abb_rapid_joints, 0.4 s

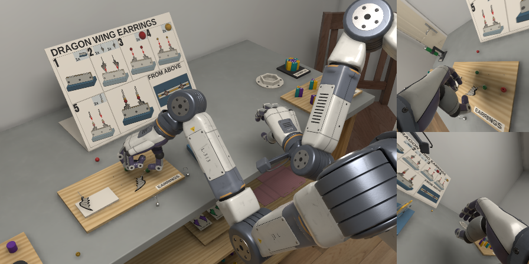R joints 103 -17 -133 110 -144 115 -34, 499 46 104, 74 -18 -65, 65 -11 76, 30, tips 15 24 124, 21 69 125, 4 69 125, -12 70 122, -27 72 109. L joints 29 1 7 104 -40 -106 29, 545 376 56, -9 13 -99, -52 -85 -6, 18, tips 17 -24 107, 17 -70 108, 6 -43 74, -10 -40 66, -21 -39 60. Torso joints 681. Base. Camera -148 599 715, 70 -39 -60, -48 -88 0
T_ROB_R: MoveAbsJ [103.2,-16.8,-132.8,109.9,-144.2,115.0,-33.6], vmax, fine, tool0;
T_ROB_R: g_MoveTo 29.5;
T_ROB_R: Set_thumb [14.8,24.5,124.5];
T_ROB_R: Set_index [21.0,69.1,125.2];
T_ROB_R: Set_middle [4.1,68.9,125.2];
T_ROB_R: Set_ring [-12.4,70.0,121.8];
T_ROB_R: Set_little [-27.2,72.1,109.3];
T_ROB_L: MoveAbsJ [28.6,1.1,6.8,104.1,-39.5,-105.6,28.7], vmax, fine, tool0;
T_ROB_L: g_MoveTo 17.7;
T_ROB_L: Set_thumb [17.1,-24.0,106.5];
T_ROB_L: Set_index [17.1,-70.0,107.8];
T_ROB_L: Set_middle [6.2,-43.5,74.4];
T_ROB_L: Set_ring [-9.6,-40.3,66.4];
T_ROB_L: Set_little [-21.4,-39.0,59.9];
Set_torso [680.6];
Set_base [0.0,0.0,0.0];

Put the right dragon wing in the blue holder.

T_ROB_R: MoveAbsJ [101.6,-17.1,-132.9,108.3,-145.2,115.2,-34.4], vmax, fine, tool0;
T_ROB_R: g_MoveTo 29.7;
T_ROB_R: Set_thumb [15.3,23.8,124.3];
T_ROB_R: Set_index [20.9,69.3,125.3];
T_ROB_R: Set_ring [-12.5,70.5,121.8];
T_ROB_R: Set_little [-27.4,72.4,109.2];
T_ROB_L: MoveAbsJ [27.1,4.1,3.3,100.6,-38.2,-103.8,21.1], vmax, fine, tool0;
T_ROB_L: g_MoveTo 18.0;
T_ROB_L: Set_thumb [16.7,-24.1,106.5];
T_ROB_L: Set_index [16.4,-69.6,107.2];
T_ROB_L: Set_middle [6.1,-43.9,74.7];
T_ROB_L: Set_ring [-9.6,-40.3,66.5];
T_ROB_L: Set_little [-21.3,-39.0,60.0];
Set_torso [682.5];
Set_base [0.0,0.1,0.0];
